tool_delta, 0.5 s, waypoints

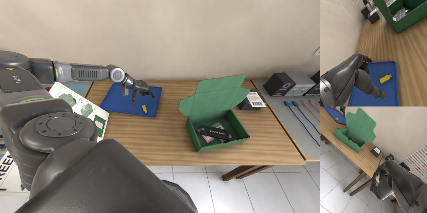R 596 431 -43, -4 98 20, -19 -21 96, 0, tips 16 41 106, 19 50 107, 7 45 63, -10 43 56, -22 41 51. L -99 537 484, 0 100 0, -93 0 -36, 71, tips 15 12 123, 16 -106 124, 6 -44 74, -10 -40 67, -21 -39 60. Base. Head 39 50. Camera 1414, -1 78 63, 100 1 0

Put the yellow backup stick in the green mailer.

R500500500t504517488i504484488m500500500r500500500l500500500 L501502564500500510461t500472485i500527484m500500500r500500499l500500499 B500500500
